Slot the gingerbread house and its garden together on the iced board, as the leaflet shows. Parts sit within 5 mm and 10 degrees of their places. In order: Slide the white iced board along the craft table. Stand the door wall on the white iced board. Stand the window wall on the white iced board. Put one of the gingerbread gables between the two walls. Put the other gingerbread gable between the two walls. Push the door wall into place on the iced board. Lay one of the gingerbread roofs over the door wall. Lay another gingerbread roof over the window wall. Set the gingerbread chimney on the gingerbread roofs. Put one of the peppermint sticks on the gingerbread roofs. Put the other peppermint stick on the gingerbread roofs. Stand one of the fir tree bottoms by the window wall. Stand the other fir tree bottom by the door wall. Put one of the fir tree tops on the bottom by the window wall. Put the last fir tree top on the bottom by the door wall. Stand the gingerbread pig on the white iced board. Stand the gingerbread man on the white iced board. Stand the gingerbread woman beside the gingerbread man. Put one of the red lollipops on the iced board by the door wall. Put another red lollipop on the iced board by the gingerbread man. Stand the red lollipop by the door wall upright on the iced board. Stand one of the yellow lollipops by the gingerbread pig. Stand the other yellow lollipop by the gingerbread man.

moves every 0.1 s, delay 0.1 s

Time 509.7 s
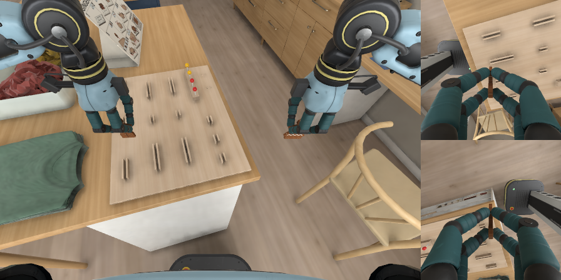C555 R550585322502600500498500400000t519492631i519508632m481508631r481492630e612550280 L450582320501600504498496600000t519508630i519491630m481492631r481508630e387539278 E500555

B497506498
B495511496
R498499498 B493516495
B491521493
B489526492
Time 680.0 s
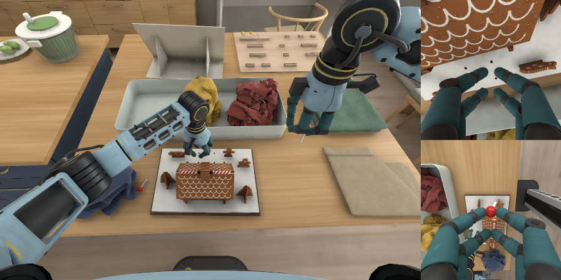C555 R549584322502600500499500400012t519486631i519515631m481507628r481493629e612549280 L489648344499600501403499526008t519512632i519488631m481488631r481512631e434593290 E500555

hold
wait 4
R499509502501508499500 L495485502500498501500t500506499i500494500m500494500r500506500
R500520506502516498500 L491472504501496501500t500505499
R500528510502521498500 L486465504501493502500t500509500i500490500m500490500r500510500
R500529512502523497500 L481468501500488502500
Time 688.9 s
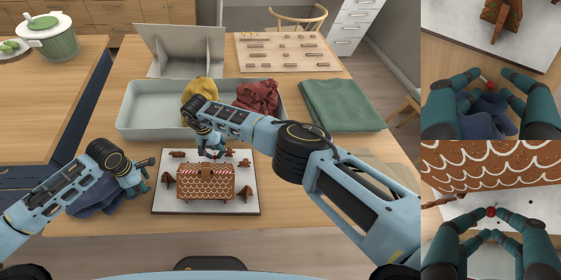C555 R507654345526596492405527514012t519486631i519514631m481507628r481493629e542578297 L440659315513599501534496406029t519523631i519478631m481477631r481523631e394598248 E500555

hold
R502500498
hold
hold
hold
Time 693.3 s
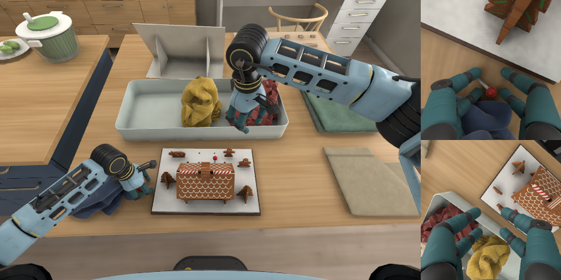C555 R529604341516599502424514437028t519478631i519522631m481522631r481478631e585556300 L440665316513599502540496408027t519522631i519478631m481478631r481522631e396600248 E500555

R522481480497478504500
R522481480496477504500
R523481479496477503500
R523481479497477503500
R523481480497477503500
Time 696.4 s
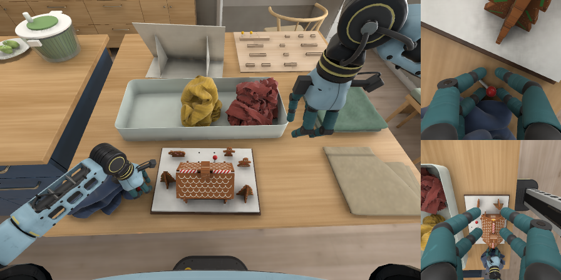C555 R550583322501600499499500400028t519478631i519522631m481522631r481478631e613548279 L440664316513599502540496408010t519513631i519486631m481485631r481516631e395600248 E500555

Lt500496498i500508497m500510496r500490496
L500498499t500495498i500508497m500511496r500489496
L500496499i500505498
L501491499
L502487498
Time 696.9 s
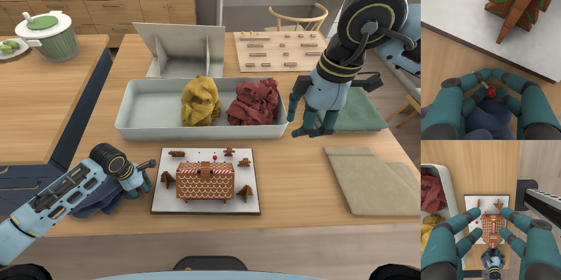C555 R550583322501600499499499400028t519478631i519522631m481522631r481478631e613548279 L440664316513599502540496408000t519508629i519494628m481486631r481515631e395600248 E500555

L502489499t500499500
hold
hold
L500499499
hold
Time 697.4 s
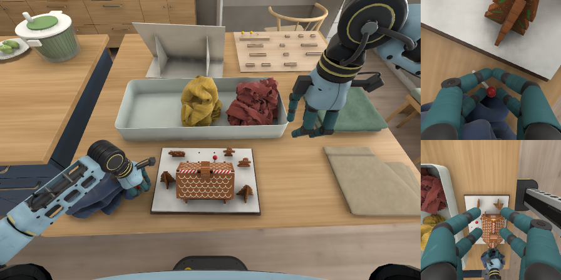C555 R550583322501600499499499400028t519478631i519522631m481522631r481478631e613548279 L440661316513599502540496408000t519508629i519494628m481486631r481515631e394599248 E500555

hold
L503498490
L505496482500499500500
L505496473500494500500
L503497469500487500500e491491479
L501499467500482500500
L499501467500480500500
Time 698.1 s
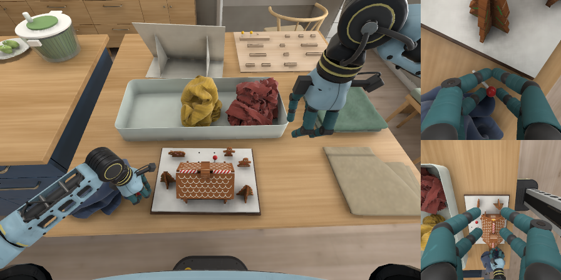C555 R550583322501600499499499400028t519478631i519522631m481522631r481478631e613548279 L442660309513599503545497411000t519508629i519494628m481486631r481515631e392598243 E500555

L499503470500480500500
L498505473500482500500
L498508479500484500500
L497509483499486500500
L498507490
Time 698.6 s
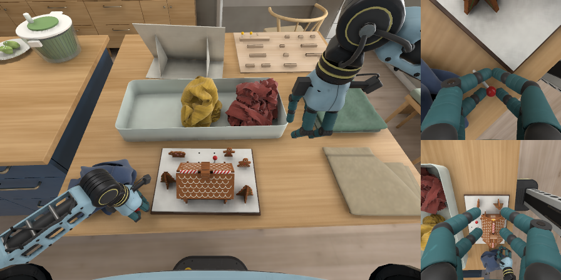C555 R550584322501600499499499400028t519478631i519522631m481522631r481478631e613548279 L441662297512599507568497427000t519508629i519494628m481486631r481515631e389595233 E500555

L499503494500495500500
hold
hold
hold
L500502499
L500505499r500490497
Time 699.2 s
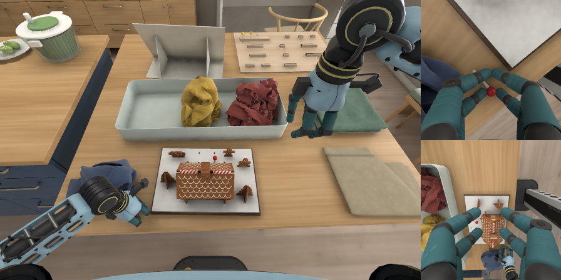C555 R550584322501600499499499400028t519478631i519522631m481522631r481478631e613548279 L441664294511599507574497433000t519508629i519494628m481486631r481515631e389595230 E500555

Lt500501501i500498501m500507498r500493498
Lt500506501i500492502m500501499r500499499
Lt500509502i500489503m500496500r500502500
Li500490502m500496500r500503500
Lt500505501m500496500
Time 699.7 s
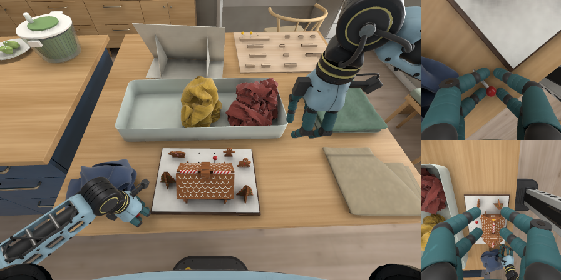C555 R550584322501600499499499400028t519478631i519522631m481522631r481478631e613548279 L441665294511599507574497433008t519513630i519489630m481485631r481516631e390596230 E500555

Lt500506500i500492501m500494500r500506500
Lt500506500
Lt500506500
Lt500506501
Lt500506501
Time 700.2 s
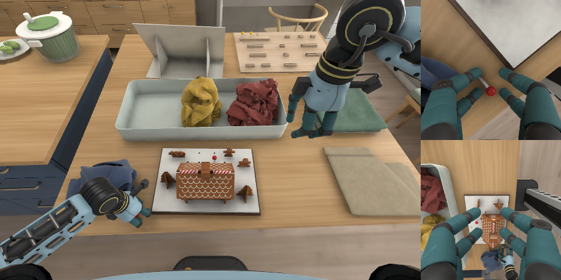C555 R550584322501600499499499400028t519478631i519522631m481522631r481478631e613548279 L441665294511599507574497433024t519519630i519479631m481478631r481522631e390596230 E500555

L501496499t500506501
L501493499t500507501
L501493499
hold
Lt500499500
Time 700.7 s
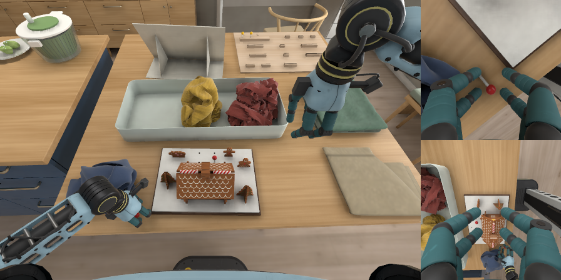C555 R550584322501600499499499400028t519478631i519522631m481522631r481478631e613548279 L441664294511599507574497433031t518525631i519478631m481477631r481523631e389595230 E500555

Lt500497500
Lt500496500
hold
hold
hold
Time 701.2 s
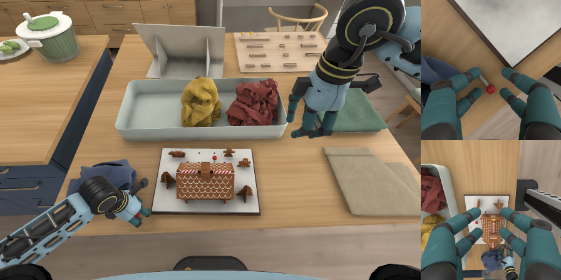C555 R550584322501600499499499400028t519478631i519522631m481522631r481478631e613548279 L441663294511599507574497433029t518523631i519478631m481477631r481523631e389595230 E500555

hold
L500492500500501500500
L500485500500504500500
L500483501500516500500
L499487500500530500500
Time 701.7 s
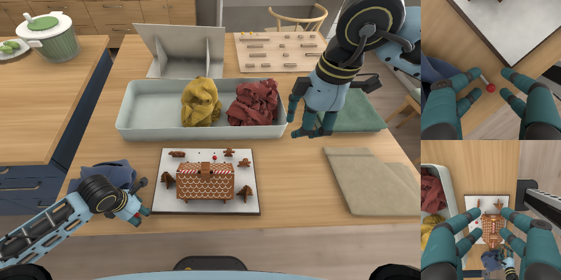C555 R550584322501600499499499400028t519478631i519522631m481522631r481478631e613548279 L440661295511599507573497432028t518522631i519478631m481477631r481523631e389594231 E500555

L498492500500540500500
L498495499500544500500
L498497499500545500500
L498497499500545500500
L497498499499545500500
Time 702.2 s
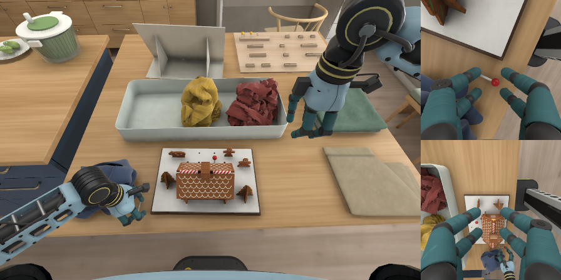C555 R550584322501600499499499400028t519478631i519522631m481522631r481478631e613548279 L440657295513599501528497404028t518522631i519478631m481477631r481523631e384589236 E500555

L498498500500545500500
L498499500501545501500
L499498500503545502500
L499499500505545504500
L499499499508544505500
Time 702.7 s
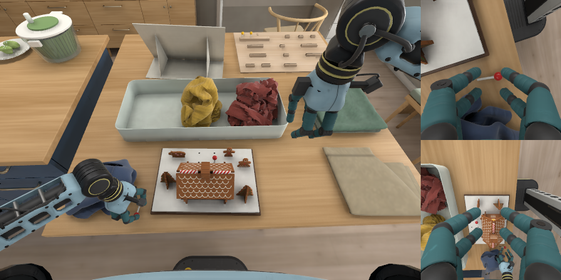C555 R550584322501600499499500400028t519478631i519522631m481522631r481478631e613548279 L439657296510599494463498407028t518522631i519478631m481477631r481523631e383586242 E500555

L499499500509544506500
L499500500510544506500
L499501500510544507500
L499501500510544506500
L499502500510543506500
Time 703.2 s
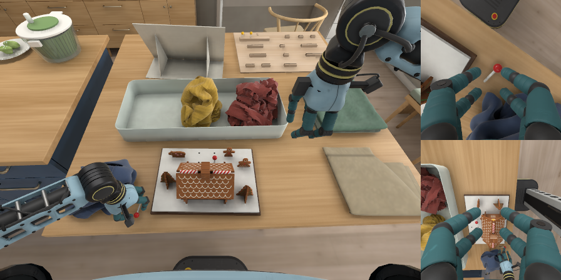C555 R550584322501600499499500400028t519478631i519522631m481522631r481478631e613548279 L438657296500600504414502449028t518522631i519478631m481477631r481523631e381584244 E500555

L499503499510542506500t500501500i500499500
L499505499508533505500
L499507499506523503500
L500513499503512502500
L500516499
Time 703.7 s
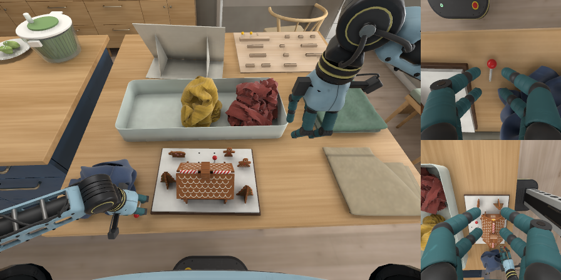C555 R550584322501600499499499400028t519478631i519522631m481522631r481478631e613548279 L438659297498598517400498501030t518523631i519477631m481477631r481523631e380581244 E500555

L501513498501502500500
hold
hold
L500500499
hold
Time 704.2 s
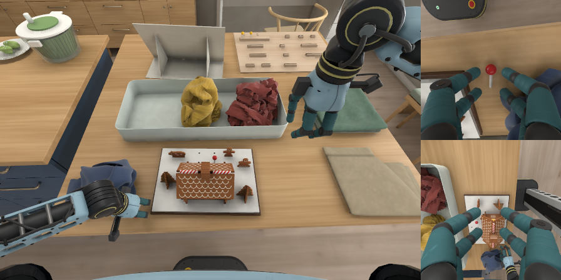C555 R550584322501600499499499400028t519478631i519522631m481522631r481478631e613548279 L438663296499598519400497506030t518523631i519477631m481477631r481523631e381582244 E500555

hold
L499499498507500500500
L499499497515500499500
L500498495521500498500
L500498494524500498500
L501497493524500498500
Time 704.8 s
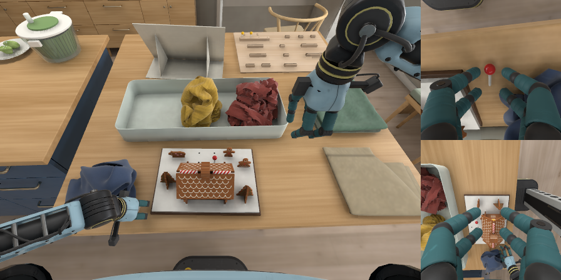C555 R550584322501600499499499400028t519478631i519522631m481522631r481478631e613548279 L438663296499595532400497505030t518523631i519477631m481477631r481523631e379580241 E500555

L501498494524500498500
L501498494524500498500
L500499494524500498500
L500500494524500498500
L500500495523500498500
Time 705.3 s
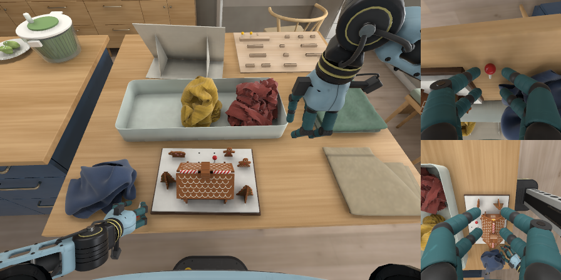C555 R550584322501600499499499400028t519478631i519522631m481522631r481478631e613548279 L438662294501579562400498504030t518523631i519477631m481477631r481523631e378578234 E500555

L501500496517500498500
L501500497
hold
hold
hold
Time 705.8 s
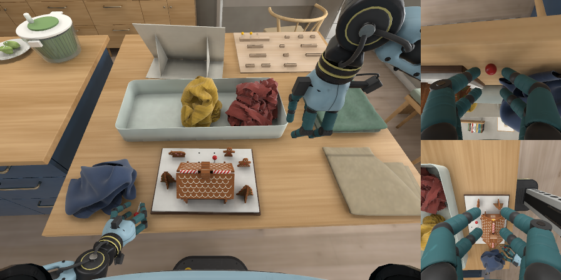C555 R550584322501600499499499400028t519478631i519522631m481522631r481478631e613548280 L438662293503564577400500504030t518523631i519477631m481477631r481523631e380581229 E500555

hold
L499500498508500500500
L499501497515500500500
L500501495521500499500
L501501495523500498500
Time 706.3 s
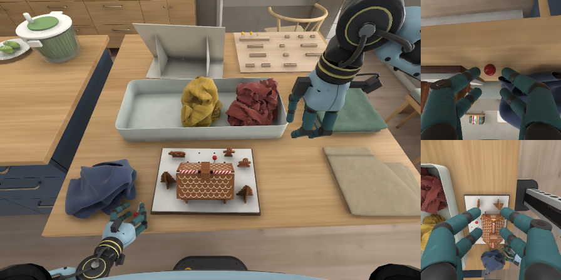C555 R550584322501600499499499400028t519478631i519522631m481522631r481478631e613548279 L438662293503555583400500504030t518523631i519477631m481477631r481523631e381582227 E500555

L501501495523500498500
L501501495523501498500
L501501495523501498500
L502501495522501498500
L502500495516500499500
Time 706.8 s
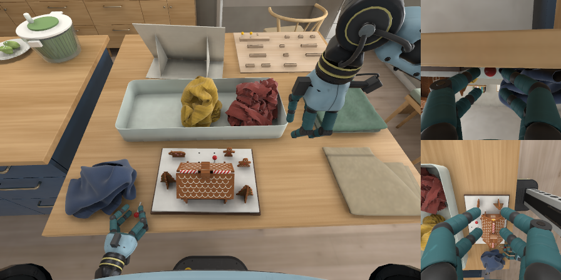C555 R550584322501600499499499400028t519478631i519522631m481522631r481478631e613548279 L438663291505525597400501504030t518523631i519477631m481477631r481523631e387590222 E500555

hold
hold
hold
hold
L499502499
L498503499
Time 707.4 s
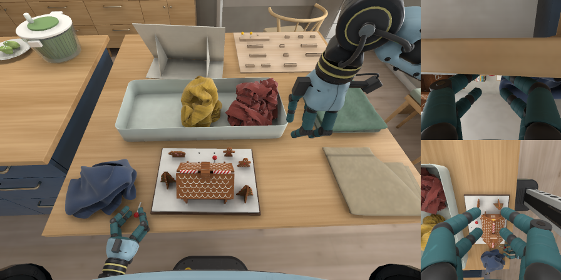C555 R550584322501600499499499400028t519478631i519522631m481522631r481478631e613548279 L438663290505514599400501504030t518523631i519477631m481477631r481523631e391594221 E500555

L498503499
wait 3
L500499499
L500499498t500494500i500507500m500506500r500494500
Lt500498499i500503499m500502499r500498499
Lt500494498i500509497m500508498r500492498
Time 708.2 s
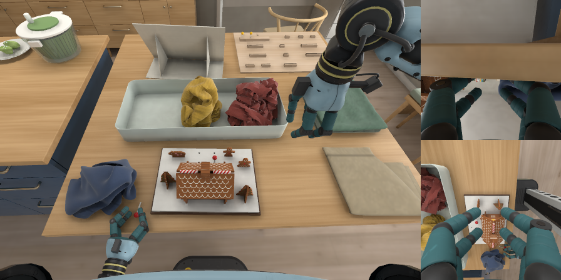C555 R550584322501600499499499400028t519478631i519522631m481522631r481478631e613548279 L438663290504514599400501504028t518522631i519478631m481478631r481522631e391594221 E500555

L500499499t500495500i500505500m500504500r500495500
Lt500497501r500497501
Lt500497501i500502501m500502501r500498501
Lt500501500i500498500m500503500r500496500
Lt500498500i500502500m500501500r500499500
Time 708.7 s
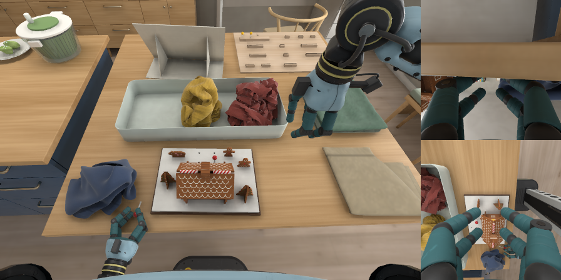C555 R550584322501600499499499400028t519478631i519522631m481522631r481478631e613548279 L438663290504515599400501504016t518517631i519484631m481484631r481516631e391594221 E500555

Lt500495498i500508497m500505498r500495498
Lt500492497i500512496m500508497r500492497
hold
hold
L500498499t500494498
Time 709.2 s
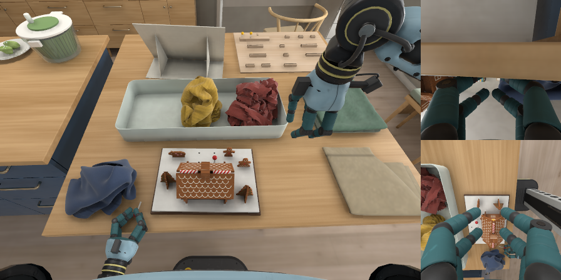C555 R550584322501600499499499400028t519478631i519522631m481522631r481478631e613548279 L438663290504514599400501504013t518515630i519485631m481491628r481508629e391594221 E500555

L501496498
L501492498
L501489498
L500487499
L500486500
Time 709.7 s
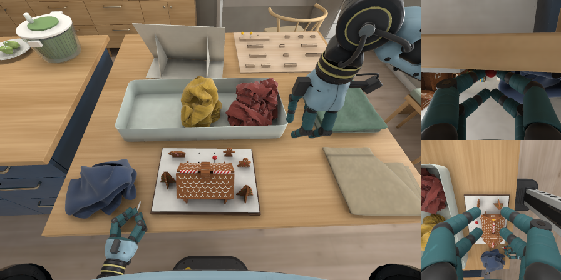C555 R550584322501600499499499400028t519478631i519522631m481522631r481478631e613548279 L438661290504515599400501504013t518515630i519485631m481492628r481507628e390593221 E500555

L500485500
L500485500
hold
hold
L500498499
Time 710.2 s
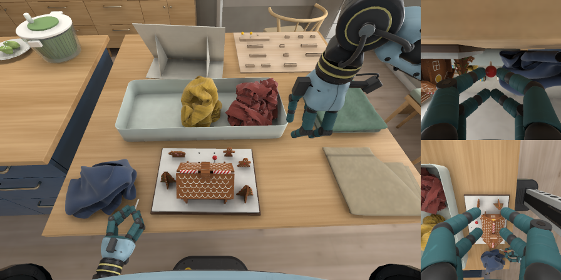C555 R550584322501600499499499400028t519478631i519522631m481522631r481478631e613548279 L438656290504515599400501504013t518515630i519485631m481492628r481507628e387589221 E500555

hold
hold
hold
L500498502493500500500
L501496505487500501500
L502495507481500501500
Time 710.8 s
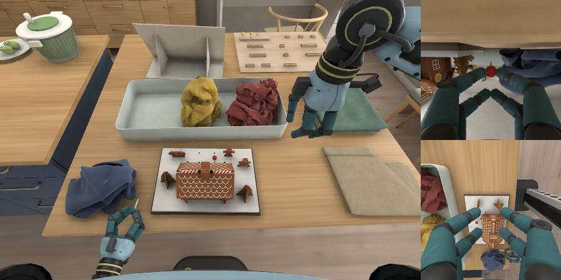C555 R550584322501600499499499400028t519478631i519522631m481522631r481478631e613548280 L438655290504516599400501504013t518515630i519485631m481492628r481507628e386589221 E500555

L503495507480499501500
L503495507479499501500
L503494507480500502500
L503494507480500502500
L503494508480500501500
